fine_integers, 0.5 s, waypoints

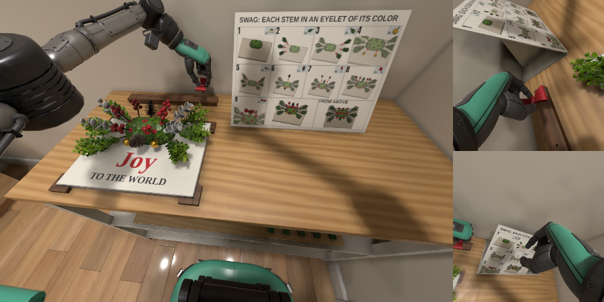R 593 -5 1194, 9 -2 -100, 93 -34 9, 10, tips 15 29 125, 15 65 126, 6 44 75, -10 40 66, -22 39 60. L 715 157 880, 10 2 -99, -12 99 0, 4, tips 15 -35 124, 16 -62 126, 7 -45 63, -10 -41 57, -22 -42 51. Base. Head 6 36. Camera 206 9 1156, 61 9 -79, 10 -99 -3
59308,-502,119408,25190,17585,893,1043,1496,2891,12461,1490,6476,12579,644,4394,7460,-969,3990,6611,-2155,3880,5975,71500,15662,88028,-1890,30301,162,350,1522,-3469,12426,1637,-6169,12572,678,-4470,6290,-1019,-4135,5651,-2175,-4162,5093,0,0,0,1055,6282

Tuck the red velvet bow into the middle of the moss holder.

59299,-494,119414,25190,17584,894,1045,1505,2867,12465,1462,6520,12580,640,4384,7453,-974,4019,6582,-2131,3882,5946,68426,17667,92358,-5582,29820,294,0,1588,-4931,11913,1825,-4697,12067,678,-4474,6278,-1006,-4325,5561,-2137,-4166,5064,1,-3,1,1041,6280
